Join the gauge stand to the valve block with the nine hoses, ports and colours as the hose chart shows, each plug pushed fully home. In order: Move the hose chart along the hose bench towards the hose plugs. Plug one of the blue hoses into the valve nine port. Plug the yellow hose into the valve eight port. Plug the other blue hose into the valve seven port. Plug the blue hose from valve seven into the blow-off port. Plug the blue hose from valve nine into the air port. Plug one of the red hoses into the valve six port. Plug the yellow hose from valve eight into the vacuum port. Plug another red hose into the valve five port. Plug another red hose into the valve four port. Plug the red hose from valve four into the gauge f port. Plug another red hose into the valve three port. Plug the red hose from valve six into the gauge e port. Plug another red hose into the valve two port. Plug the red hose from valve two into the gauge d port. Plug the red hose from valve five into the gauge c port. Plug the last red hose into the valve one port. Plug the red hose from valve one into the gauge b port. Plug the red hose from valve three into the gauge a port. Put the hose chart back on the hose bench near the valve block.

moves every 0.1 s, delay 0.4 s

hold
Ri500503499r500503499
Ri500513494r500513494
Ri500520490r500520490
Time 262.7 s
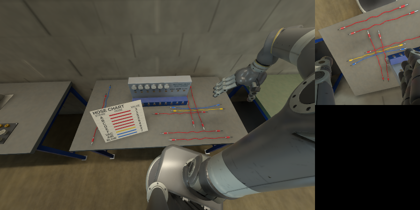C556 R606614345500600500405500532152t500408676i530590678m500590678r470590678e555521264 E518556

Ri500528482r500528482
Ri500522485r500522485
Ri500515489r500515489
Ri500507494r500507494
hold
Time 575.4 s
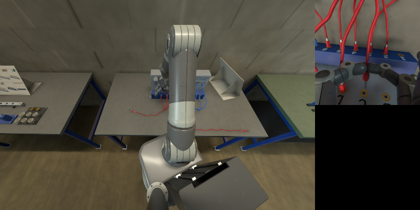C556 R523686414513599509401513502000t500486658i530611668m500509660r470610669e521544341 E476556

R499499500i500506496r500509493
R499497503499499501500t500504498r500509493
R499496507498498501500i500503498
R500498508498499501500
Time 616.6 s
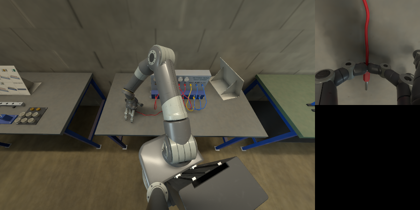C556 R445716378498600495463495407000t500487657i530605672m500509660r470602673e504570360 E476556

Ri500508495r500507495
R501499501500501500500r500506496
R505495502500504500500
R510489504501508499500r500501499
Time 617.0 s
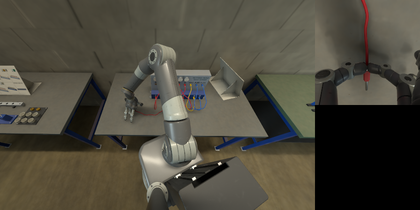C556 R445714378498600495463495407000t500486658i530608669m500509660r470609669e505568359 E476556

R516484508502513499500r500503497
R521479511502517499500
R529476514502521498500r500500499
R535475518503523497500i500501499r500499501
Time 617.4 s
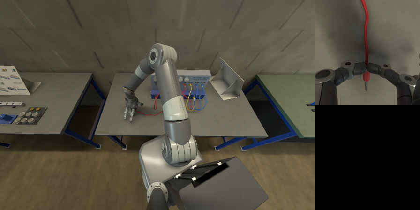C556 R447713378498600495459495409000t500486658i530614665m500509661r470616665e506567359 E476556

R538476520503525497500i500502499
R537477521502525497500r500501500e518483487
R539479524502525497500i500501499
R539481526501524497500i500503498
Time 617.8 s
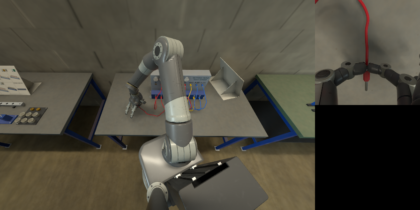C556 R458703384500600500435500424000t500486658i530615665m500509661r470616663e510558353 E476556

R537482528501524496500r500501499
R535484530501524496500i500501499
R531487529501522497500
R527490527500519498500t500505498m500492496r500499500
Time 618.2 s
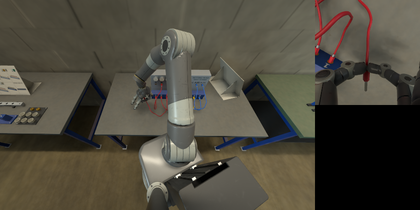C556 R475693394504600503411505454000t500486658i530616664m500509661r470617663e517550347 E476556

R519494523500515498500t500505497i500498501m500492495r500498501
R513497519500512498500
R508499513500508498500t500506496i500498502m500490494r500498501
R506499508500505499500
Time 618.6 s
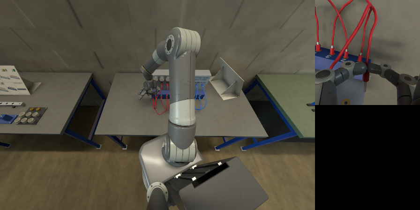C556 R490686407509600502401509488000t500486658i530618663m500509661r470618663e521548346 E476556

R503500504t500507496i500498502m500488493r500498502
hold
Rt500508495i500500499m500487492r500498502
Ri500500499m500486492
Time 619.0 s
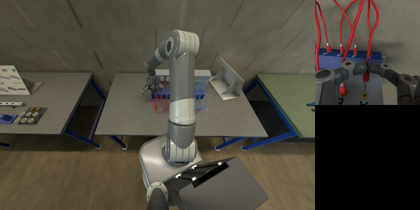C556 R495685414511599499401511504000t500486658i530616664m500509661r470615664e522551349 E476556

R500500500t500509495i500499501m500486491r500498501
R499502504501498501500i500496503m500485491r500497502
R499504508501496502500t500510494i500494504m500484490r500496502
R500503508i500496503r500495503
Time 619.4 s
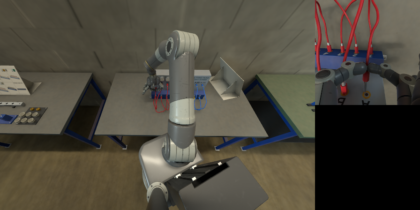C556 R496685415511599499401511505000t500486658i530614665m500509661r470613666e522552349 E476556

R500500507501499501500t500511494i500495503m500482489r500494504
R499498506t500511493i500494504m500482488r500493504
R500497504503499500500t500512493m500481488r500492504
R500494502508498499500i500494503r500493504
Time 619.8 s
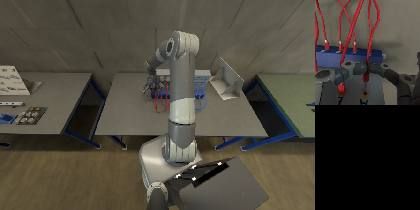C556 R495686417510600500401510502000t500486658i530610668m500509661r470610668e523553350 E476556

R499489501512497499500t500511493i500495503m500482488r500494503
R499489501515497499500i500495502r500495503
R499493502515497499500i500495502r500496502
R499497503511497499500m500482489
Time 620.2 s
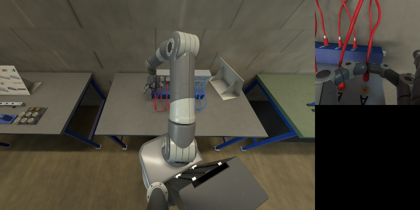C557 R495686419510599504400510501000t500487659i530605672m500509661r470601673e523553350 E476556

R499498505507498499500i500496502
R500499509504499499500r500499500
R501499513
R500499517
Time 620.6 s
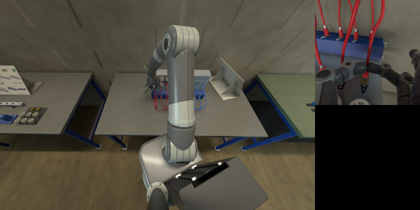C556 R495682420510596524401511499000t500486659i530598675m500510661r470596676e519545343 E476556

R500499518
R500497518
R499498518
R499497513
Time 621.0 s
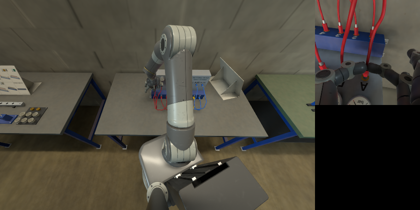C556 R495683423511595528401512499000t500486660i530595676m500510661r470595676e516545342 E476556

hold
R499498507
R500498502
R500498501
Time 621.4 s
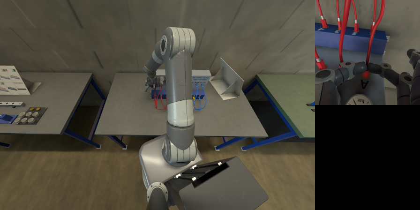C556 R495683426511595528401512499000t500486659i530595676m500510661r470595676e517547345 E476556

hold
hold
Rt500510493i500503498m500484490r500503499
Rt500504495i500514492m500493494r500513493
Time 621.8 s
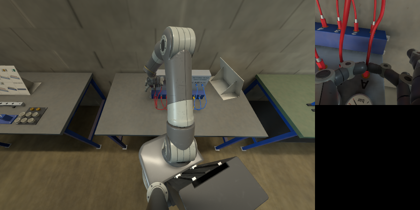C556 R496683426511595529401512498000t500486659i530595676m500510661r470595676e517546343 E476556

Rt500497498i500524486m500504498r500521488
Rt500495499i500521487m500507499r500526483
Rt500495499i500516489m500508499
Rt500495500i500509492r500510492
Rm500502500
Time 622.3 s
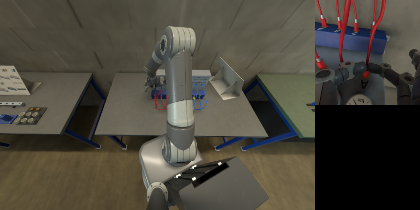C556 R496683426511595529401512498001t500485659i530602673m500510661r470602673e517546343 E476556

R500501500t500499500r500501499
R499499499t500501500r500502498
R499496499r500503497
R499493498
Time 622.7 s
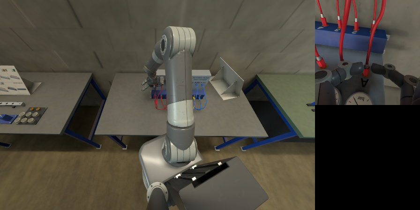C556 R496683426511595529401512498013t500480658i530622659m500517660r470623658e517546343 E476556

R499489496
R502486495
R508482494499500499500
R514476493499500497500t500495500m500505500
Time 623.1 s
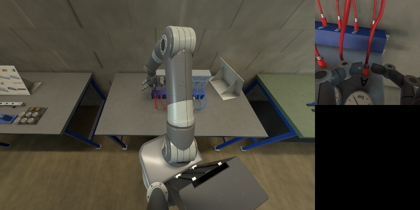C556 R495682426511595529401512498013t500481658i530624657m500517660r470622659e517546343 E476556

R519468493499499495500
R523461495498497493500
R528457497497494491500
R533458503497491490500
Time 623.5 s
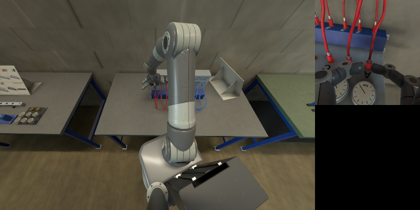C556 R497675423512595529401513498013t500481658i530624657m500517660r470622659e518542339 E476556

R537461509497488491500
R540466516496486493500
R542471521497485494500
R542475525498485494500e519502502
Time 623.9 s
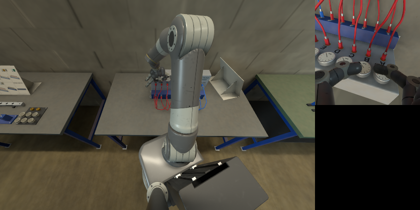C556 R508657422521594528403524490022t500476658i530624657m500522660r470622659e521535329 E476556

R542478528498485494500
R542483531498487494500
R542487534499488494500
R542491536499490494500
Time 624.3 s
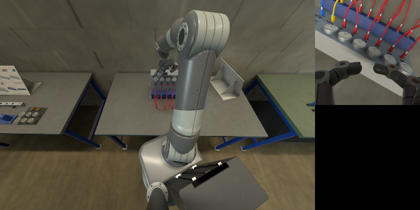C556 R526643429524593529411533468022t500476658i530624657m500522660r470622659e527532324 E476556

R542494537499492494500
R541497539499493494500
R539497540500494494500
R537497538500496495500
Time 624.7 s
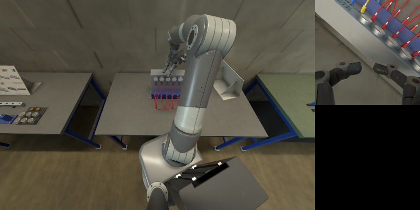C556 R545635443526592531423539450022t500476658i530624657m500522660r470622659e535536329 E476556

R532497534500497496500
R527497529501497496500
R521496523501498497500
R514496517501499498500
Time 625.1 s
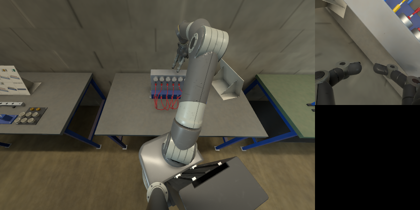C556 R563634460530590531432543441022t500476658i530624657m500522660r470622659e541546341 E476556

R510498512501499498500
R506499507
hold
hold
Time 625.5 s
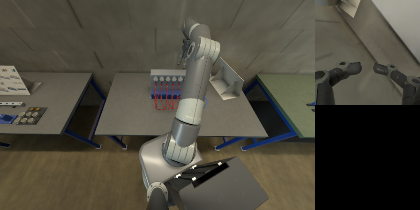C556 R574632472533589532435546439022t500476658i530624657m500522660r470622659e545558352 E476556

R500499500
hold
B502500497
B507500487
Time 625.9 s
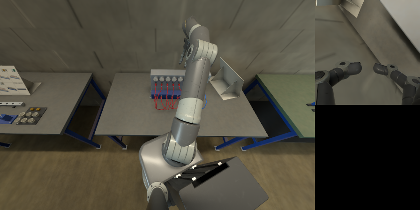C556 R576632475534588532437547438022t500476658i530624657m500522660r470622659e545562354 E476556

B514500472
R502501501 B520499458
B526499446
B531498438
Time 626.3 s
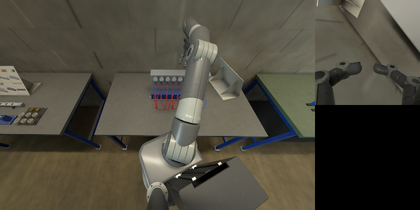C556 R576632475534588533437547439022t500476658i530624657m500522660r470622659e545562354 E476556

R500500500 B534498432
B535498429
R501500500 B535498430
B534498432
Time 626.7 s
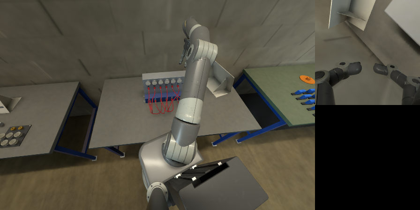C556 R577632475534588533437547439022t500476658i530624657m500522660r470622659e543562353 E476556

B531498438
B526498448
B520499461
R498499499 B513499475
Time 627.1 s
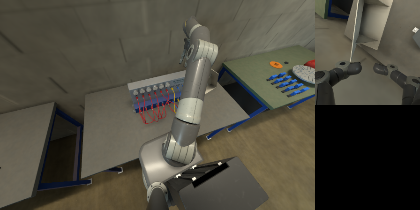C556 R577632475534588533437547439022t500476658i530624657m500522660r470622659e544562353 E476556

B506500488
R498499499
R499499499
hold
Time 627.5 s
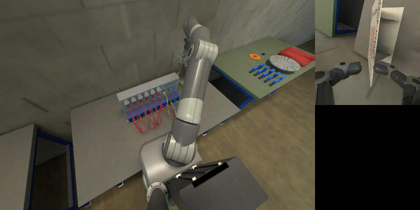C556 R577632475534588532436547438022t500476658i530624657m500522660r470622659e545562353 E476556

hold
R500508500
R500517500
R500527501
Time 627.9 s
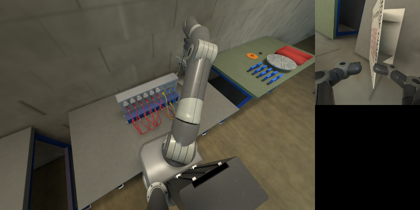C556 R576632475534588533437547439022t500476658i530624657m500522660r470622659e545562354 E476556

R500533501
R500532500
R500525500
R500517500
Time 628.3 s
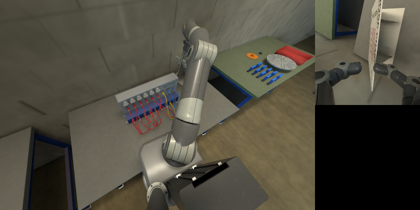C556 R577637475534588533437547439022t500476658i530624657m500522660r470622659e545563355 E476556

R500512500
R500506500
hold
hold
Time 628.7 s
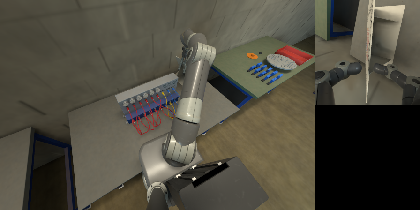C556 R577650475534588532436547439022t500476658i530624657m500522660r470622659e546566357 E476556

R502504501
R504510503500501500500
R507517506
R508520508t500503500m500497500r500503497
R508519507t500504499i500499501m500495498r500502498
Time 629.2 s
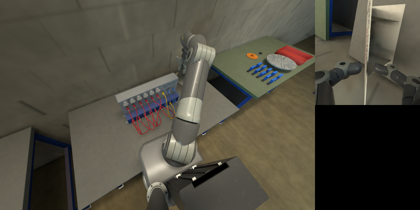C556 R577652475534588533437547439022t500476658i530624657m500522660r470622659e546567357 E476556

R506514505t500503500i500501500m500497500r500503497
R504510503t500504498i500498502m500494497r500502498
R503507502t500500501i500501500m500500501r500503497
Rt500502499i500497502m500495498r500502498
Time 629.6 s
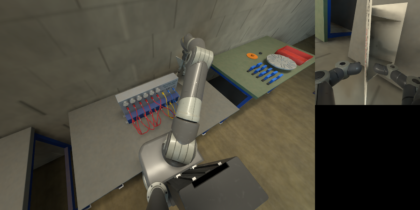C556 R579659477534588532436547439022t500476658i530624657m500522660r470622659e547572360 E476556

R500501501t500499501i500501499m500502502r500505496
Rt500503501m500498502r500504496
Rt500504501m500497502r500504496
Rt500505500
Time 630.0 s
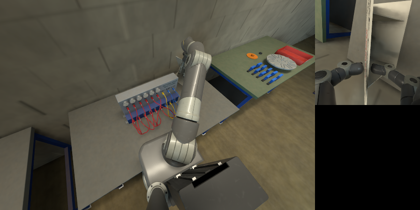C556 R581664479534588532436547439013t500480657i530624658m500516658r470621661e548577362 E476556

Rt500505500m500495500
Rt500504500m500495500
Rt500504500m500495500
Rt500504500m500499500
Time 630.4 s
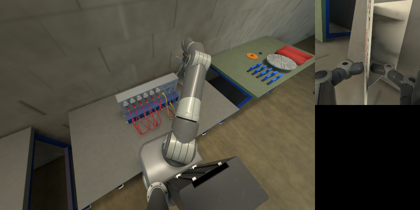C556 R581664480534588532436547439010t500482658i530621660m500515660r470623658e548577362 E476556

Rt500502498i500502498m500494496r500499501
Rt500510493i500499500m500481487r500495505
Rt500517487i500496503m500470477r500493506
Rt500519486i500493505m500469475r500493506
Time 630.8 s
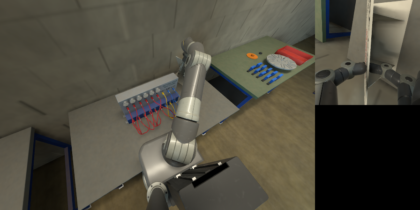C556 R581664480534588532436547439000t500487658i530622660m500510661r470624657e548577362 E476556

R500496499t500519486i500494504m500469475r500492506
R500493499i500496503r500492506
R500490500r500492506
R500489500i500501499r500492505
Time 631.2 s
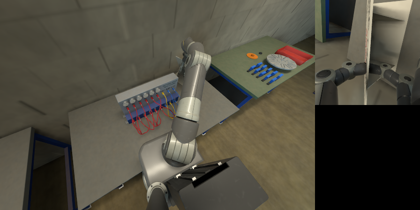C556 R581664480534588532436547439000t500488657i530616665m500508659r470620661e548577362 E476556

R500487500r500492505
R500487500
Rr500493504
R499497500
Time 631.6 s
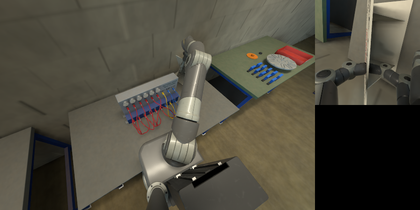C556 R582662479534588532436547439000t500488657i530608670m500508659r470611668e548577362 E476556

hold
Ri500505497r500496502
R500498498
R498491495501502500500
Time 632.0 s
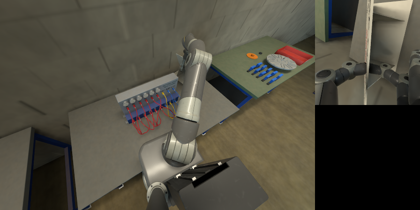C556 R582658479534588532436547439000t500488657i530603673m500508659r470603673e548575361 E476556

R496482491501505500500
R493471487500508499500
R491463483500510499500
R490453479500512500500r500498500
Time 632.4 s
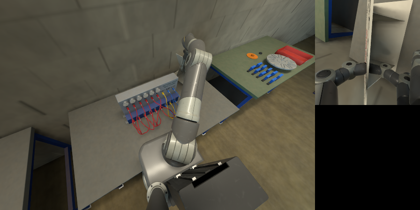C557 R581657479534588532436547439000t500488657i530606671m500508659r470598675e547575361 E476556

R489446476499513500500
R488443474499514500500
R487444474499514500500r500499501
R487445473499515500500e487482487
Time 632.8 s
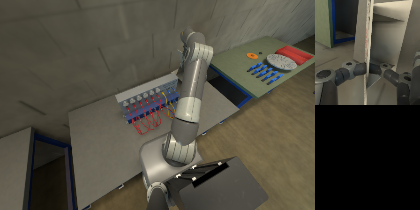C557 R578644473538588528429548448000t500488657i530608670m500508659r470598675e544566357 E476556

R485446472499515499500
R483448470499515499500
R478451468499516500500
R473458464499518500500
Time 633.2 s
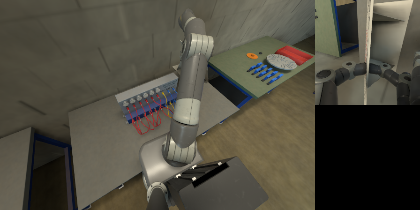C556 R573619461543588520419547464000t500488657i530608670m500508659r470596676e537554350 E476556

R470465461499519499500
R465475458499518499500
R460484456499518500500
R457492456499517500500
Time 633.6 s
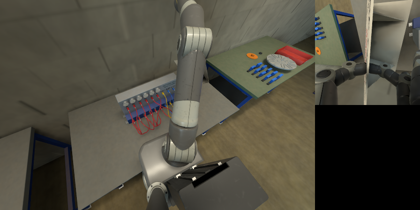C556 R565598448546588510413547484000t500488657i530608670m500508659r470595677e531546343 E476556

R456498457498516500500
R455501457498515500500
R455503457499513500500
R455504456499512500500
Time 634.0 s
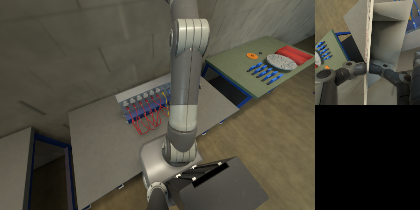C556 R549588429547588498412547507000t500488657i530608670m500508659r470595677e522538334 E476556

R455504456499511500500e494490479
R454503457498510500500
R454501456498510500500
R454500456499509500500
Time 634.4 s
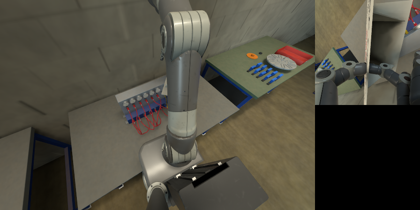C556 R530589410545588489415547525000t500488657i530608670m500508659r470595677e516531322 E476556

R455500455499508500500
R455499455499508500500
R455499456499508501500
R455499456498507501500
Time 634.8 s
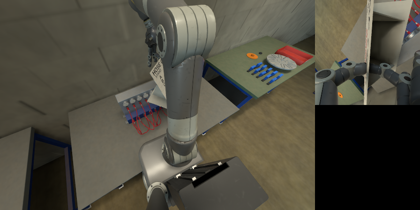C556 R510590391543588482420547537000t500488657i530608670m500508659r470595677e514527312 E476556

R456499455498507500500
R455500454499507500500
R455501454499506500500
R456502454499506500500
